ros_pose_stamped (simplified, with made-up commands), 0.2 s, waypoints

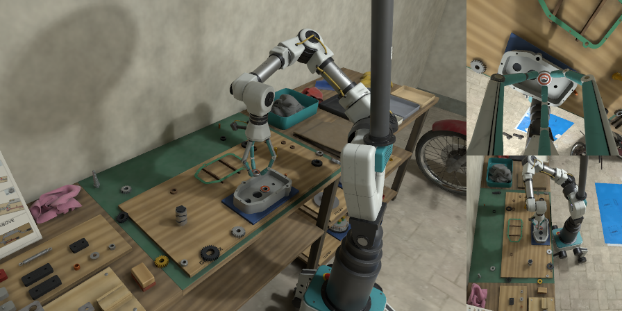R 409 84 113, -2 -2 -100, -24 -97 2, 31, tips 0 -21 199, 19 11 199, -18 12 199. Base. Camera -42 1008 872, 42 -71 -56, -85 -53 3
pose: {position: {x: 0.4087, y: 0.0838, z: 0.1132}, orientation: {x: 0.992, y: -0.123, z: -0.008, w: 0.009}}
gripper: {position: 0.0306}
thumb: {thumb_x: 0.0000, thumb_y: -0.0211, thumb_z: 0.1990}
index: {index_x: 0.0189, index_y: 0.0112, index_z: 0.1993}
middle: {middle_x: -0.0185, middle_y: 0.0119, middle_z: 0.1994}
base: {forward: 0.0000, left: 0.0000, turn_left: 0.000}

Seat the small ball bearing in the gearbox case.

pose: {position: {x: 0.3863, y: 0.1098, z: 0.0984}, orientation: {x: 0.992, y: -0.122, z: -0.009, w: 0.007}}
gripper: {position: 0.0155}
thumb: {thumb_x: 0.0000, thumb_y: -0.0170, thumb_z: 0.1980}
index: {index_x: 0.0118, index_y: 0.0079, index_z: 0.1973}
middle: {middle_x: -0.0102, middle_y: 0.0076, middle_z: 0.1967}
base: {forward: 0.0000, left: 0.0001, turn_left: 0.000}
